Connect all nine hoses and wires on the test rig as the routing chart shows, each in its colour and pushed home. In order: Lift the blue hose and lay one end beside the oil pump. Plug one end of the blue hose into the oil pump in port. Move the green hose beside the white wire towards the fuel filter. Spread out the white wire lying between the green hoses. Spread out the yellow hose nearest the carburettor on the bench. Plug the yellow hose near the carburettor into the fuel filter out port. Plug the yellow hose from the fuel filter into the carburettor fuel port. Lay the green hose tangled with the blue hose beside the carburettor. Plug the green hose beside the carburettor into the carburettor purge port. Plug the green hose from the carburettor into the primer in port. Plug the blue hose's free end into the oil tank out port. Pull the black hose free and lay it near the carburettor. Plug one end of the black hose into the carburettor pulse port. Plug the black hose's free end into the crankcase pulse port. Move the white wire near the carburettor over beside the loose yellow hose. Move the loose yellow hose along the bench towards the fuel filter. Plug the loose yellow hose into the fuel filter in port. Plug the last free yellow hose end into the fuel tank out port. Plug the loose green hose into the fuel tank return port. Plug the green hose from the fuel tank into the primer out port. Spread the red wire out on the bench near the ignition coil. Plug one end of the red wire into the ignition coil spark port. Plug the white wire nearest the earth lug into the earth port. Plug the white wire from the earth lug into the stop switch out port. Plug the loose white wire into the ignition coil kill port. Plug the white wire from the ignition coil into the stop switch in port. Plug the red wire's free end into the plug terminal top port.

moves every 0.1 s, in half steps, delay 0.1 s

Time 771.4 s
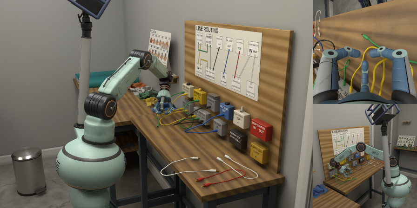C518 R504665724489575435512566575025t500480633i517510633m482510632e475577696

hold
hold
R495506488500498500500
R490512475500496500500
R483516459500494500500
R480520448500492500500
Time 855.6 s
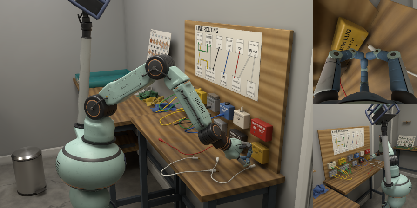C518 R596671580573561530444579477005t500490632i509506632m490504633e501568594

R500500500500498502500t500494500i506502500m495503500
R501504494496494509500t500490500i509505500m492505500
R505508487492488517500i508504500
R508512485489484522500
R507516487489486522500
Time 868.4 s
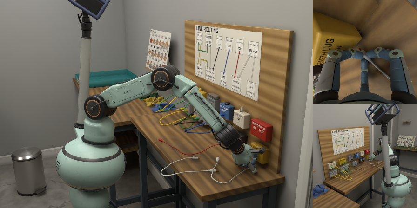C518 R600679579554576538438566457010t500489631i513505632m487505633e507580591

Ri488496492
R500500500503500497500t500502499
R500500500506500491500
R498498500510500486500t500500501
R499496498512500482500
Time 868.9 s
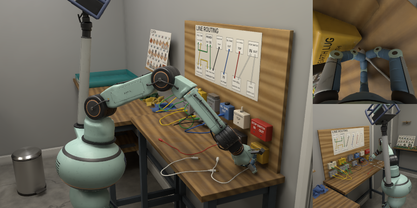C518 R600679579557572540441569459006t500493628i513504632m487504632e507580590

R497496497515500481500
R497496497515500479500m513497491
R495494495510500484500
R493490494i487498492
R491484494
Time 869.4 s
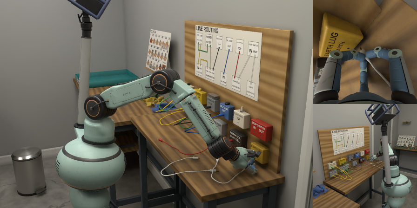C518 R599677578567558547453582467007t500493629i513504632m487503632e506582586

R486478490499500504500m513498491
R484474488496500507500
R484476488494500509500
R489484493
R497488497497500503500i487498491m514499491
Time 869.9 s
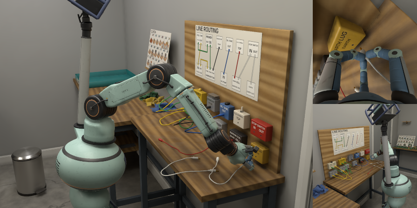C518 R596672575564562545449579464007t500493629i513504632m487503632e503576586

hold
hold
hold
R499498514503512497500t500500501
R498498526505524495500
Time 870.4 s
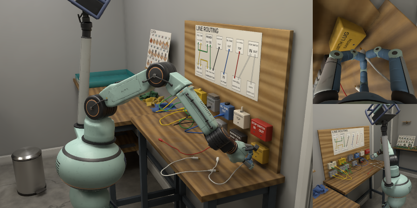C518 R596671576564563544448578465007t500493629i513504632m487503632e502575587

R495500530503526495500i486499491
R495502528501524494500
R498502516
R499500506500504500500
R500500500
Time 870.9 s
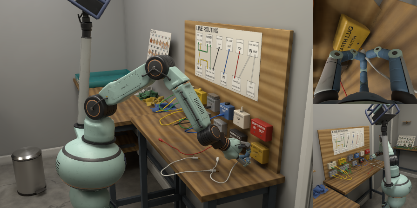C518 R595670581574559533446581476007t500492630i513504632m487503632e501569594

hold
R500500500
hold
Rm515499490
hold
R502500500500500498500
R506500499503498495500m514500491
R510500500507498489500
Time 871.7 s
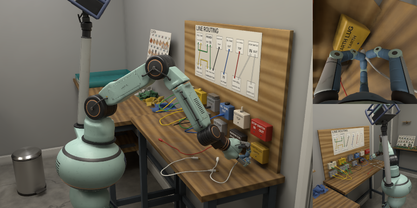C518 R595670581574559533446581476007t500492630i513504632m487503632e501569594

R513500499507496487500m515500491
R515498499505496487500t500499500
R510500500502498490500
R505502503501500496500t500502497i488497492m512497492
R503504505
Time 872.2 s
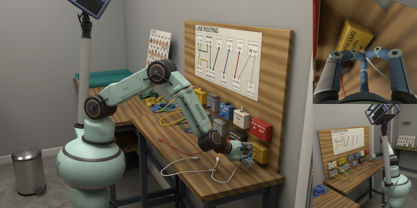C518 R598670582579549537455587479007t500492630i513504632m488504632e503573591

R500500500t500502498
Rt500501500
hold
hold
hold
R499502504
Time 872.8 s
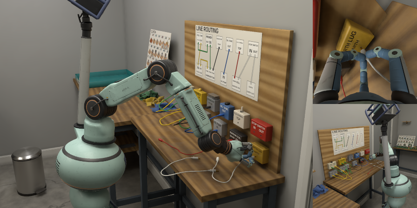C518 R599670582579549537455587479006t500494628i513503631m487503632e503573591

R501502506
R502502507
R503502505
R503500503501500496500
R504494501501500494500
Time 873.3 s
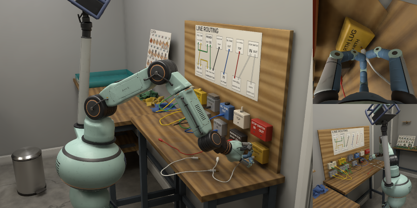C518 R599671583579549537455587479006t500494628i513504631m487503632e503573592

R504494501501502494500
R504494501503502495500
Ri489496493m513498491
R504498499500500498500
Rm514499491
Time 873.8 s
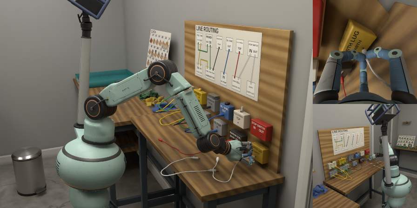C518 R599669583581545537459589481006t500493628i512504631m487503632e504574591

R504500501
hold
hold
R504500501500500498500t500505496i483493487m519495485
R503500503500502498500t500510493i477490480m525492478
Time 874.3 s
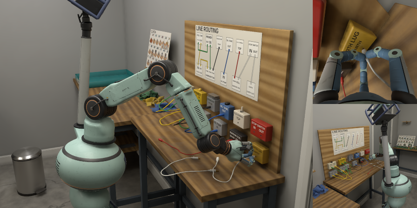C518 R599669583581545537459589481006t500493628i513504631m487503632e504574591

R504500501501502496500t500510492i477490479m525492477
R504498501503502497500
R504500501503502497500t500507497i474492479m526491478
R503500503501502496500t500504501i477495483m523491481
R500500500500500500500
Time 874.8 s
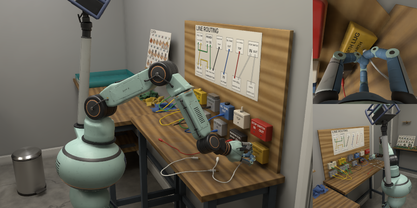C518 R600669583583542536462591483000t500502621i510498628m490501630e504575591

Rt500505500i476494482m524490479
Rt500506499i476493480m525490478
Rt500506498i475493479
Rm526490477
Rt500507496i476490478m526489476
Rt500503500i480492483m522491481
Rt500492505i492499494m509498492
R498502500503502497500t500481508i505506500m496506499
R497502497505504489500t500481508i508509501m493508500
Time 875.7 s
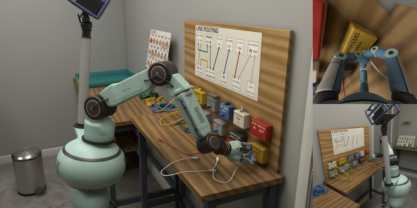C518 R600669583583542536461591483000t500502624i510498631m490501632e504575591

R495504495506504485500t500482509i507509502m493507501
R495504497506506483500t500492503i503508502m496505501
R497504497506506483500
R497504497506506485500
R496504499504504491500
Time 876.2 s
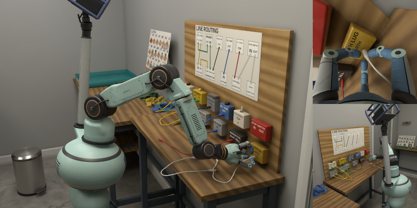C518 R599669582589529534473596490022t500481633i517508632m484509632e505578589

R498502500
R500500500500500498500
hold
Rt500503500i498499500m502499500
Rt500506500i496498500m504498500
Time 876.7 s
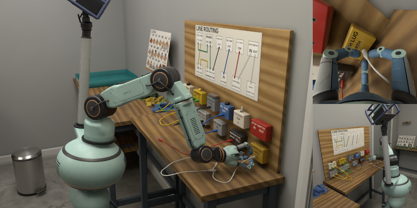C518 R599670582591524533477597492022t500481633i516509632m484509632e506580589

Ri496498500
Rt500505500i496498500m504498500
Rt500504500i496498500m504498500
Rt500504500i496498500m504498500
Rt500504500i496497500m504498500
